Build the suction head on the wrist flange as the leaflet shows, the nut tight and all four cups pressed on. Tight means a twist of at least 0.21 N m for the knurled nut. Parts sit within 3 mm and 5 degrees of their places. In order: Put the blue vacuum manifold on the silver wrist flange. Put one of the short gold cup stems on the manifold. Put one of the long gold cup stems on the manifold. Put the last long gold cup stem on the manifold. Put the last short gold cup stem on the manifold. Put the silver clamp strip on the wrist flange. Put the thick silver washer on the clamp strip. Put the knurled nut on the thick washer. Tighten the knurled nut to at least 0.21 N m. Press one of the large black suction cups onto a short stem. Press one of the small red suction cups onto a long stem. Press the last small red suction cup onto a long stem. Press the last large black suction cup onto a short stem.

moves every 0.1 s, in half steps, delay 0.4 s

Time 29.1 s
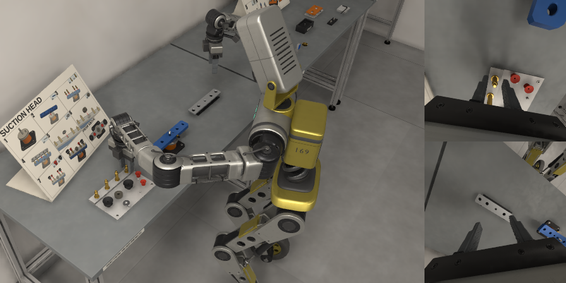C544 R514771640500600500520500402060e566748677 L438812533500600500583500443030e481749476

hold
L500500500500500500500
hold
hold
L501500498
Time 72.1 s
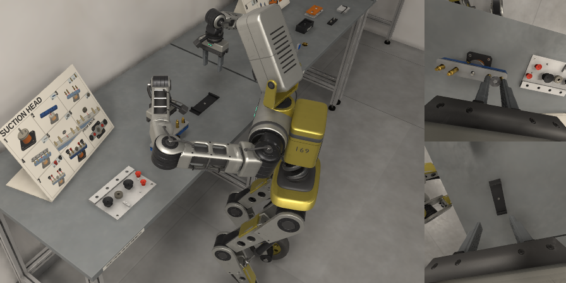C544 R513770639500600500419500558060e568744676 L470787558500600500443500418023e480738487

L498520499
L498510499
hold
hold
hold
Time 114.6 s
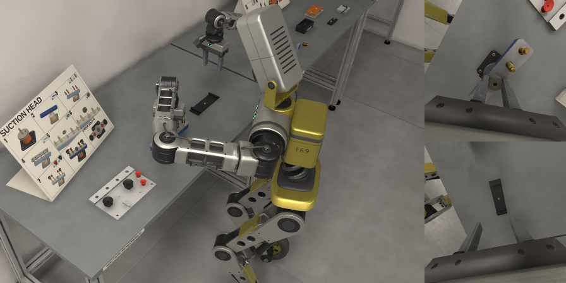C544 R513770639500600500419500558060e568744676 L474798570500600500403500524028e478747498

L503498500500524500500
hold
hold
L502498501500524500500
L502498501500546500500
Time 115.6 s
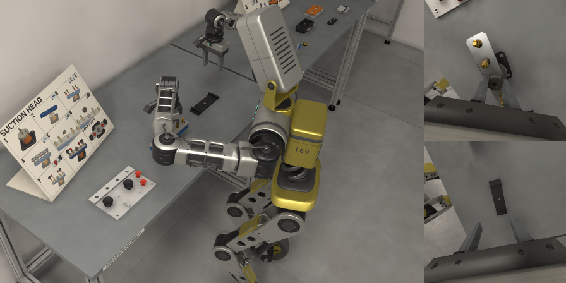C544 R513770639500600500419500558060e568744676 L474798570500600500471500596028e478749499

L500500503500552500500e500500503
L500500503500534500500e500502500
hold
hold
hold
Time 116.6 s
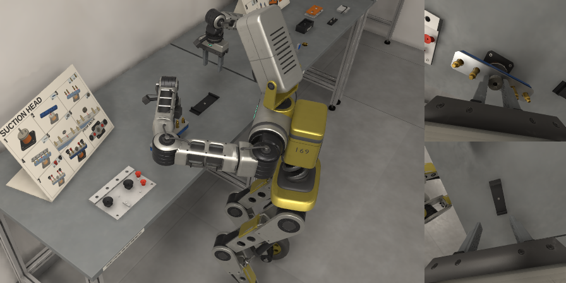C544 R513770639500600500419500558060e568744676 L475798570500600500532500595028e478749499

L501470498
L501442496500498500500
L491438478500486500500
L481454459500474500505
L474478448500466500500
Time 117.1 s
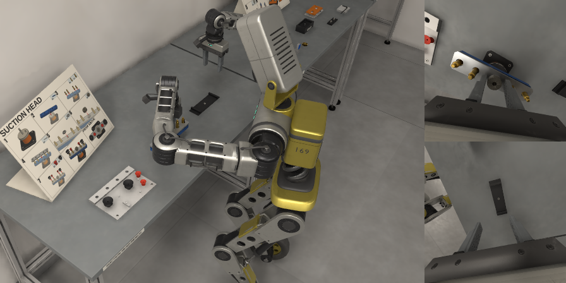C544 R513770639500600500419500558060e568744676 L475798571500600500533500594038e478749499

L472498444500464500500
L469508445500464500500e504500448
L468512446500464500500
L468516449500464500500
L468516449498466499500
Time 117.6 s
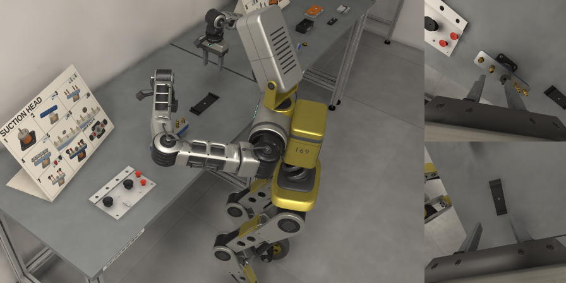C544 R513770639500600499419500558060e568744676 L470786562500600500514500599043e479744493

L469514447500466500504
L470516446500464500500
L469520447500464500500
L470520450500466500500
L468518449500466500500
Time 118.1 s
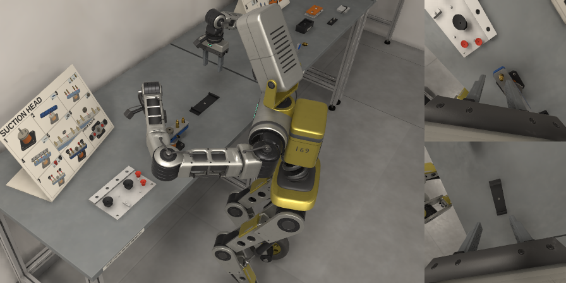C544 R513771639500600499419500558060e568744677 L462789548500600500481500598043e480745480

L466518448500464500500e513502470
Re498500499 L468520446500464500500
L469518447499464502505
L469516447499464502500
L470518450498466499500
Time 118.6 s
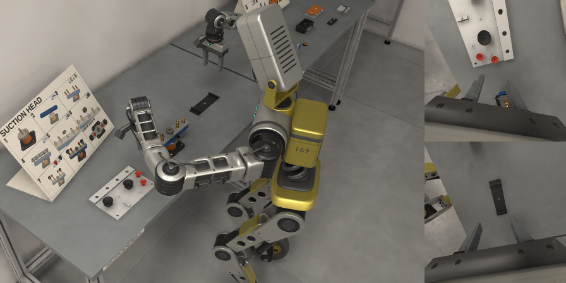C544 R513770639500600499419500558060e568744677 L453794533500600501450500586047e483749469

L475518457500470500500
L482520464500476500500
L488522476500484500500
L492520487500492500500
L498512496500498500503
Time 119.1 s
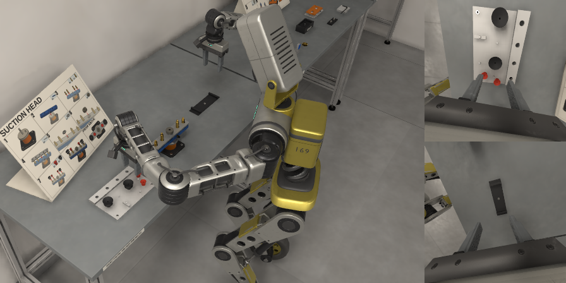C544 R513770639500600500419500558060e568744676 L445799520500600500424500565052e486750462

hold
L500500500500500500495
hold
hold
hold
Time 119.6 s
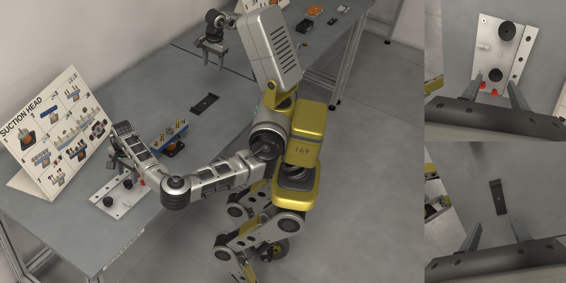C544 R513770639500600500419500558060e568744676 L442803515500600500418500557055e488752459

hold
L499510502
L499522502
L498530499
L498532499
L501530498
L503522500
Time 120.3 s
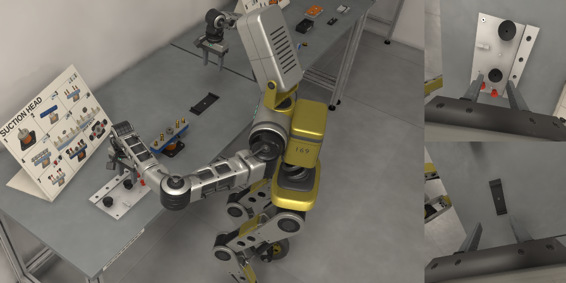C544 R513770639500600500419500558060e568744676 L442805515500600500418500557050e487752459

L500514500
L500508500
hold
hold
L500500500500500500475
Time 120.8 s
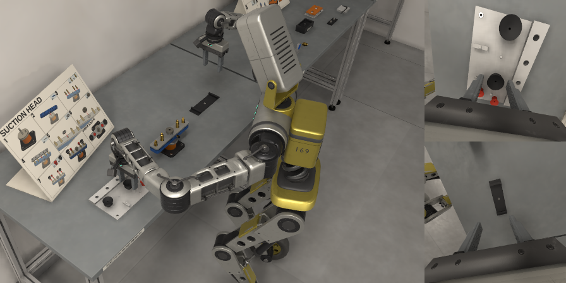C544 R513770639500600500419500558060e568744676 L442812515500600500418500557050e488756459

hold
L500500500
hold
hold
hold
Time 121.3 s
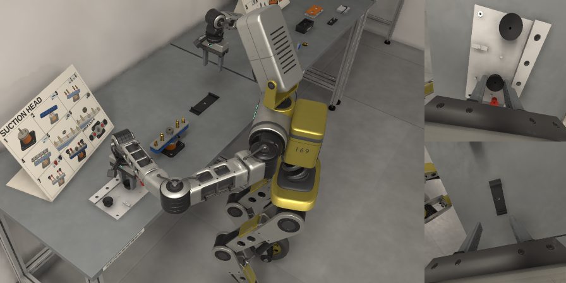C544 R513770639500600500419500558060e568744676 L442813515500600500418500557035e488756459

L505470504
L512442514
L522424534
L532426554
L539440569e483468537
L543456576e482472541
L549464581e480478550
L553468586e480480557
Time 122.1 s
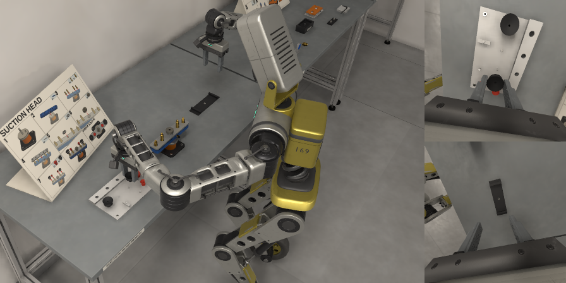C544 R513770639500600500419500558060e568744676 L445803518500600501418500557034e487753460

L554474592500500500500
L551476595
L555476598
L556470599
L555470593e499472586
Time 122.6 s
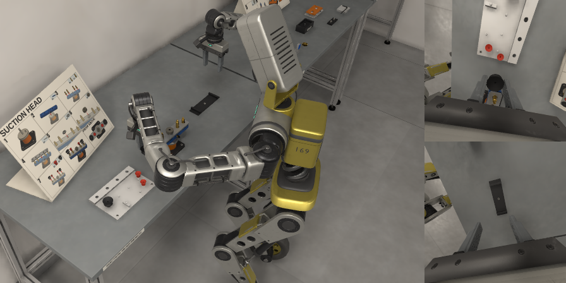C544 R513771639500600500419500558060e568744676 L456791537500600500418500557034e482746472

L555474590e504472582
L554484592e509482586
L552494591e512490588
L544514575e512502571
L535528553
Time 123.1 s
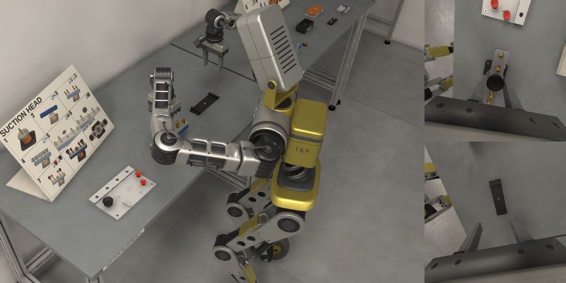C544 R513771639500600500419500558060e568744676 L472783565500600500418500557034e479740494

L521536528
L509532512
L502522504
L500510503
hold
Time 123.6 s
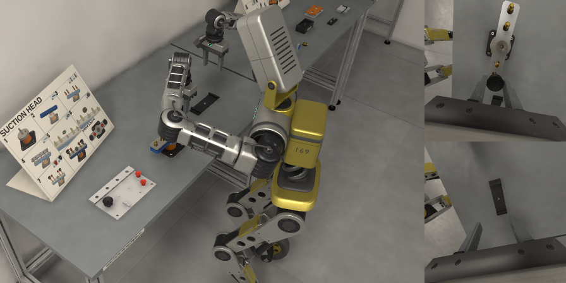C544 R513770639500600500419500558060e568744676 L485784586500600500418500557034e482739514

hold
hold
L500502497
L498504496
L498506496
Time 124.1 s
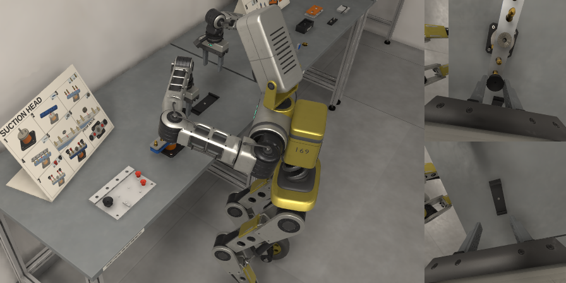C544 R513770639500600500419500558060e568744676 L487788588500600500418500557034e482741516

L498508499
L500510500
L500510500
L500512500
L501516498
L500520497
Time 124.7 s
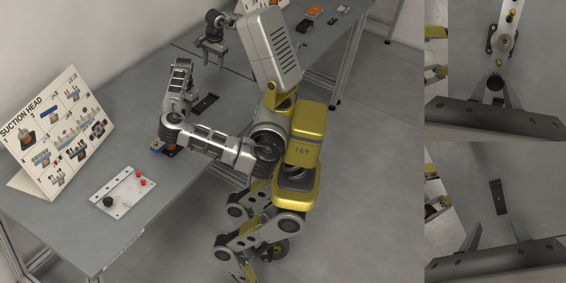C544 R513770639500600500419500558060e568744676 L486790587500600500418500557034e482742515

L500514497
hold
hold
L500508497
L498504496
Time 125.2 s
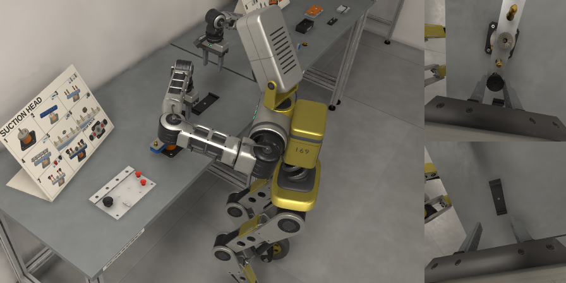C544 R513770639500600500419500558060e568744676 L486792587500600501418500557034e481743515

L498502496
L498500496
hold
hold
L498500496499500502514
L498500496499500502513
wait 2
L495484494
L489460482
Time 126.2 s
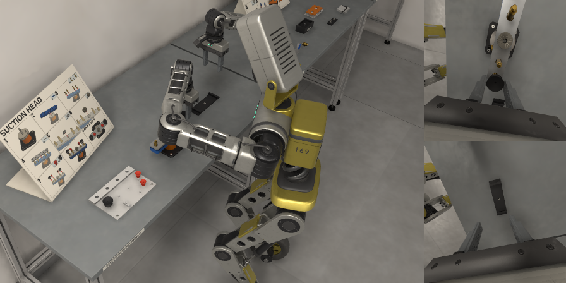C544 R513770639500600499419500558060e568744676 L486792587500600501418500557037e481743515

L476454458
L463472433500500497503e490486433
L451496414500500497496
L447516411500500500500
L445528412
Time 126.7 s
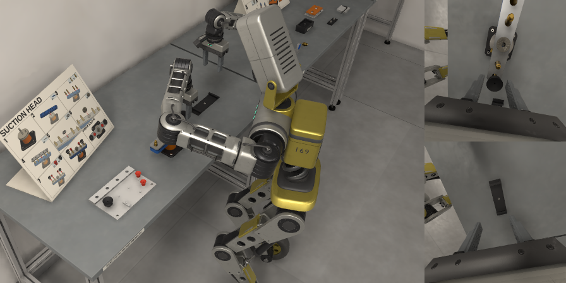C544 R513770639500600499419500558060e568744676 L485788585499600500418499557047e481741513

L443530413
L444532411498500499496
L445534410e511516424
L445534410
L447532411
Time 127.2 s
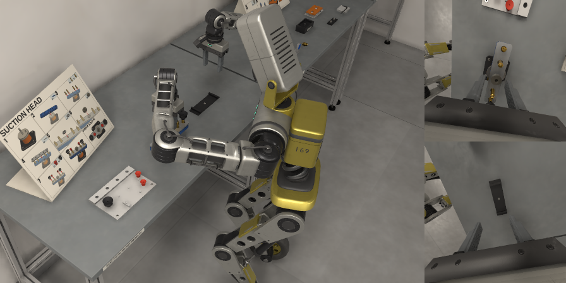C544 R513771639500600499419500558060e568744676 L472787564500600501418500557043e479743492

L449536420499500502497
L455542437499500502507
L469542457
L482534477
L492522491
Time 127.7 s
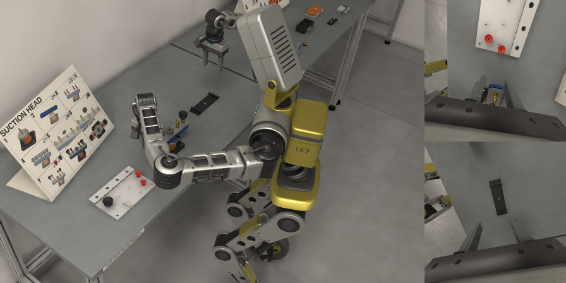C544 R513770639500600499419500558060e568744677 L458795542501600500418501557039e482748472

hold
hold
hold
L500510503
L499520504
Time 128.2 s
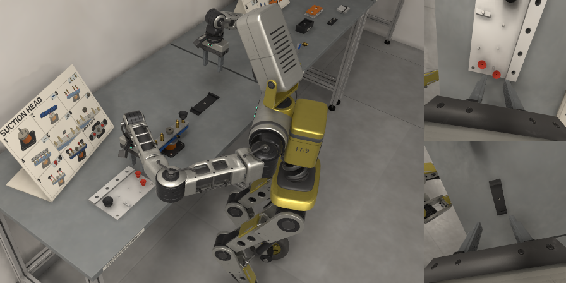C544 R513770639500600499419500558060e568744677 L450805530500600500418500557036e484753466

L496528502
L496528499
L497526500
L499520502
L499512502e500498500
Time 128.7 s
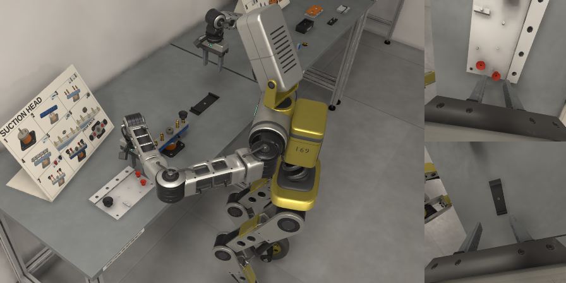C544 R513770639500600500419500558060e568744677 L449808530500600500418500557036e484754467

L500508500
hold
hold
L500500500502500501475
hold
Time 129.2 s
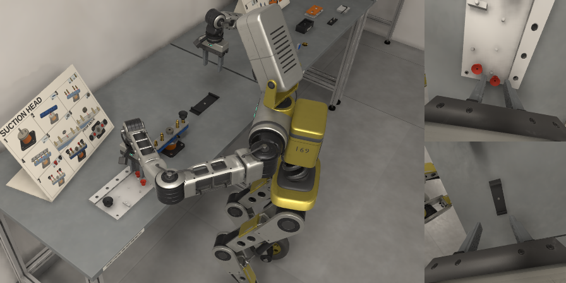C544 R513770639500600500419500558060e568744677 L449814530500600500418501557036e484756467

hold
hold
hold
hold
L503468500
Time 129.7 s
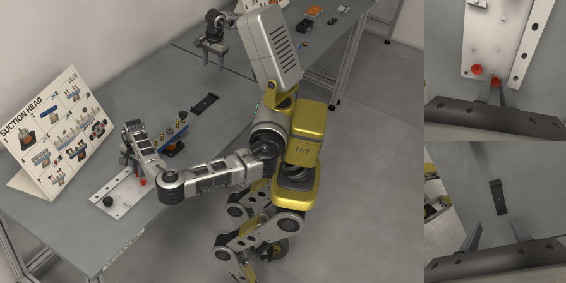C544 R513770639500600500419500558060e568744677 L449814530500600500418500557020e484756467

L506434502
L511414516
L519412531
L530420550
L541432565e487460548
L551454580e486466559
L555472590e486478569
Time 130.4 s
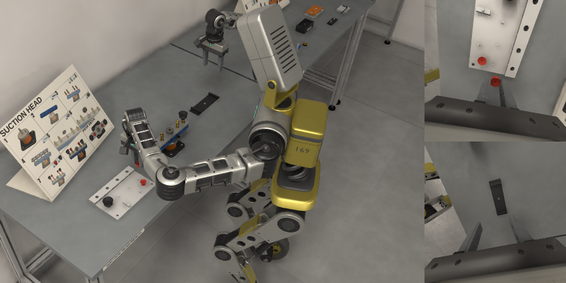C544 R513770639500600500419500558060e568744677 L450803531500600501418499557020e484752467

L557482594e486484577
L556486596e489486582
L557488594e495486581
L556492589
L549492578
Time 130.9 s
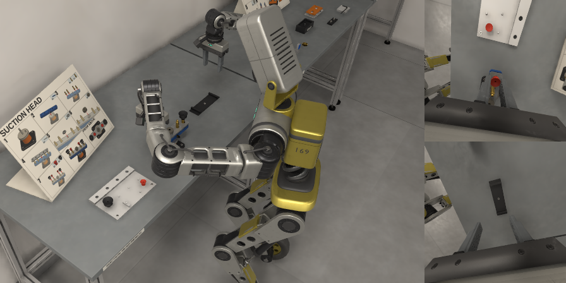C544 R513770639500600500419500558060e568744676 L463787552500600500418500557020e480743481

L541498565
L530506544
L518512526
L509512512
L503508502
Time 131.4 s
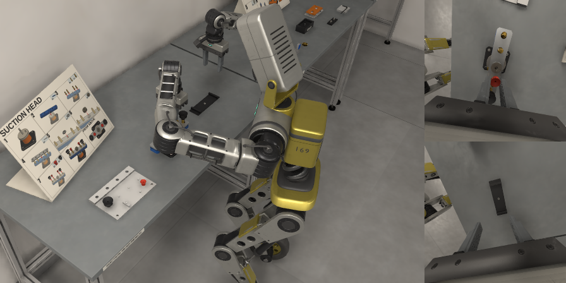C544 R513770639500600500419500558060e568744676 L478784575500600500418500557020e479740502

hold
hold
hold
L498504499
L498508499
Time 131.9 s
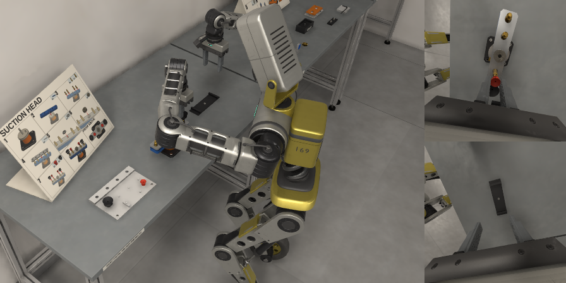C544 R513770639500600500419500558060e568744676 L481786580500600500418500557020e480741509

L498510499
L498512499
L498512499
L501512498
L501512498
L500516497
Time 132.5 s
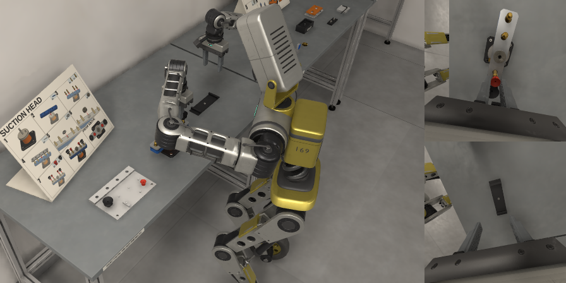C544 R513770639500600500419500558060e568744676 L481787580500600500418500557020e480741508

L500512497
L500512497
L500512497498500499500
hold
hold
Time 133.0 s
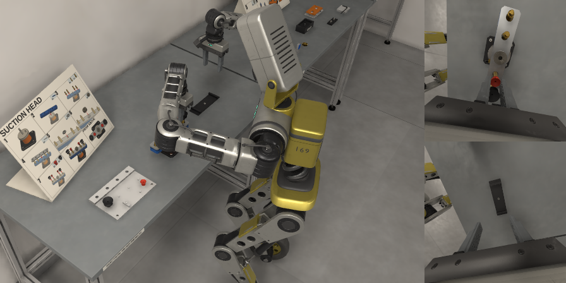C544 R513770639500600499419500558060e568744676 L481790580500600501418499557020e480743508

L500508497
L500504497
L498502499
L498500499
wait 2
L498500499500500500514
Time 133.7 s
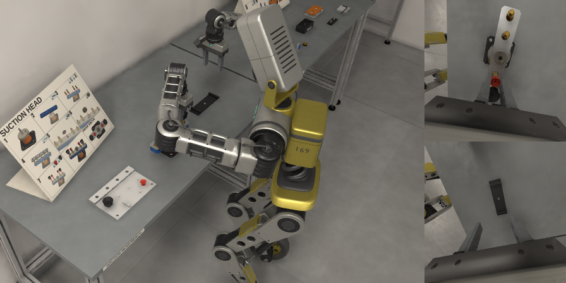C544 R513771639500600499419500558060e568744677 L481790580500600500418500557020e480743508

L498500499500500500513
hold
hold
L499484494e502484494
L495458484
L483456460
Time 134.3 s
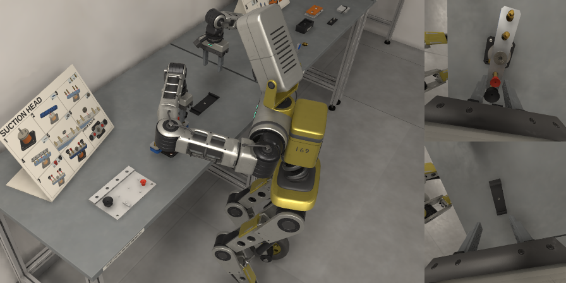C544 R513770639500600500419500558060e568744676 L481790580501600500418501557033e480743508

L468482432
L460508413
L458520409
L459526410499500502505e506514415
L459532407e511516414
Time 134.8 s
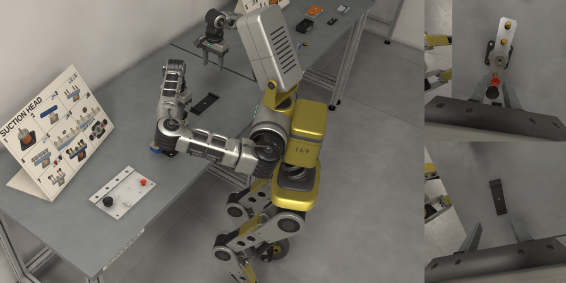C544 R513770639500600499419500558060e568744676 L479784576500600500418500557033e480740504

L457534406500500500497e516520415
L459536407
L461536411
L460538413
L462540420
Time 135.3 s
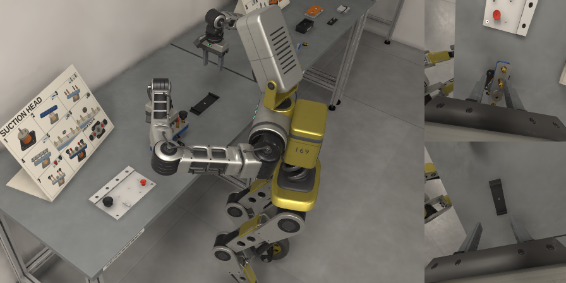C544 R513771639500600499419500558060e568744676 L469788554500600500418500557038e480744481

L471538431
L481534451
L490528470
L496520485
hold
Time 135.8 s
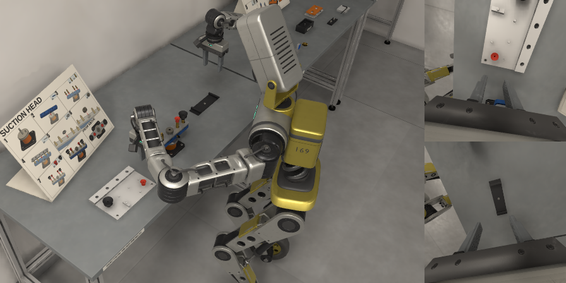C544 R513770639500600499419500558060e568744676 L457799528500600501418500557035e486750462

hold
hold
L500510500
L498520499
L498528499
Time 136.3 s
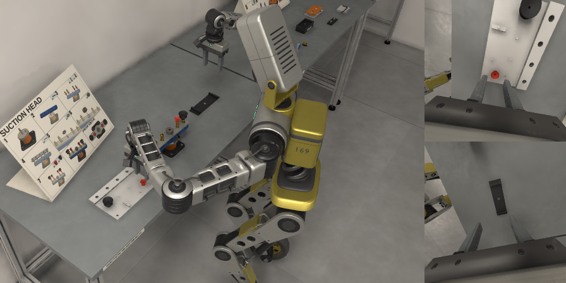C544 R513770639500600499419500558060e568744676 L454806520500600500418500557035e489753457

L500530500e499504502
L501530498
L501522498
L501516498
L500508500
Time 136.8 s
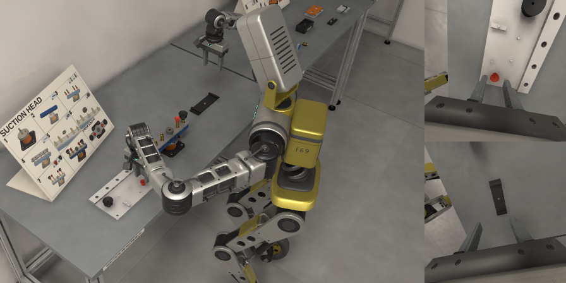C544 R513770639500600500419500558060e568744676 L454810520500600500418500557035e489755457

hold
hold
L500500500500498500476
hold
hold
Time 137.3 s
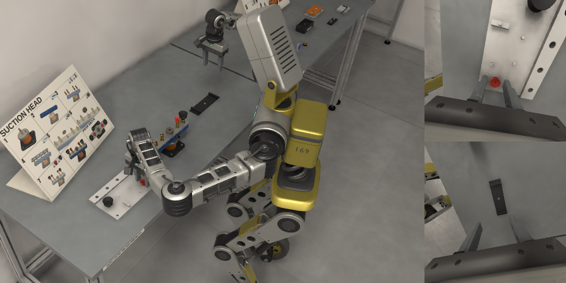C544 R513770639500600500419500558060e568744676 L454815520500600500418500557035e489756456

hold
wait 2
L503474512
L510448527
L516432549
L521432565
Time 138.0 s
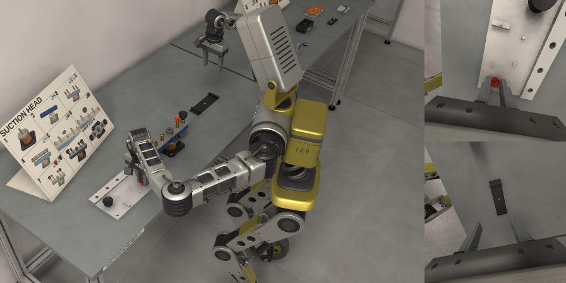C544 R513770639500600500419500558060e568744676 L454815520500600500418500557020e489756456

L525436581
L529442586e473466570
L529446586
L529450586
L526460579
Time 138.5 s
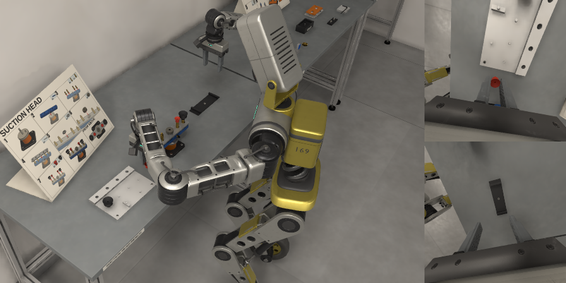C544 R513770639500600500419500558060e568744676 L458800532500600500418500557020e485752463

L523472569
L515486551
L509500532
L505508516
L502508507
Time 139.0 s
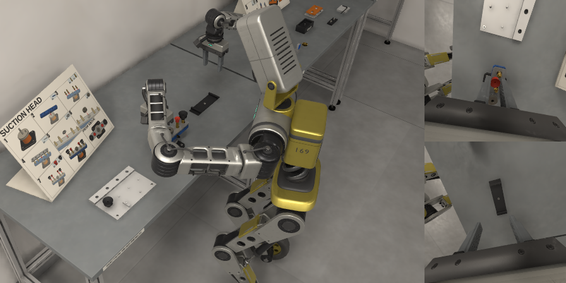C544 R513770639500600500419500558060e568744676 L466787554500600500418500557020e480744482

hold
hold
hold
L500502500
L500504503
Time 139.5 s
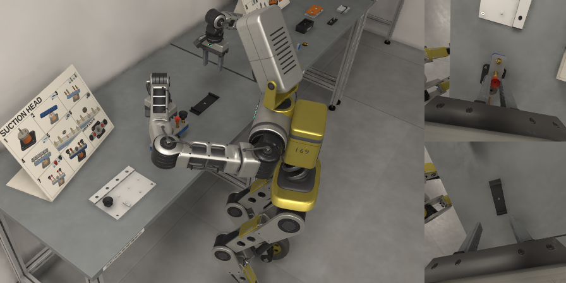C544 R513770639500600500419500558060e568744676 L468787560500600500417500556020e479743490

L500508503
L500510500
L500512500
L500512500
L500512500
L500510497
L501510498e500498500
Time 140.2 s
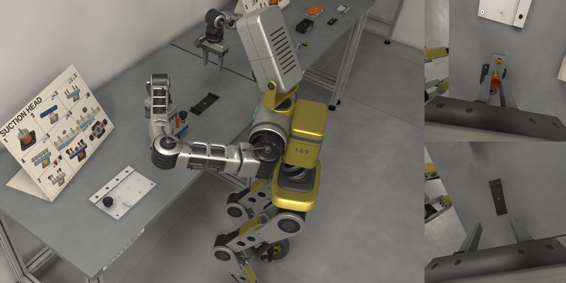C544 R513770639500600499419500558060e568744676 L468789561500600500418500557020e479744490

L503514500
hold
hold
L501510498
L503504500
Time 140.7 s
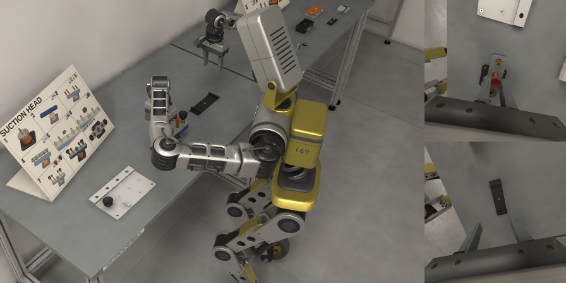C544 R513770639500600499419500558060e568744676 L468790561500600501418499557020e479745490

L503502500
L503498500
hold
hold
L503498500498502499515
L503498500498502499513
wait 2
L496488495
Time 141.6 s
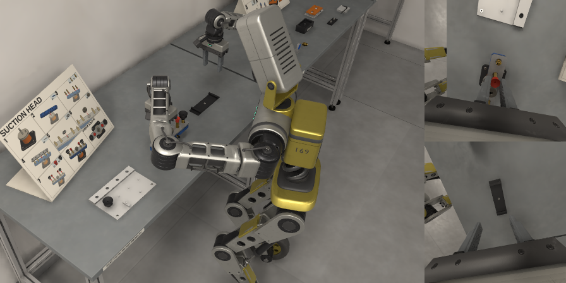C544 R513770639500600499419500558060e568744676 L468790561500600501417499557020e479744490

L492464484
L479462462500498500504
L460482433
L447506416
L445520412e514512431
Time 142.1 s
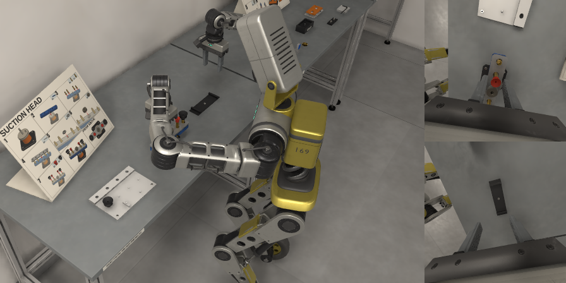C544 R513770639500600500419500558060e568744676 L468789560500600500418500557033e479744490

L449526415500502500504e516512437
L451528414e518514441
L451526412500500500503
L448524409
L447526411
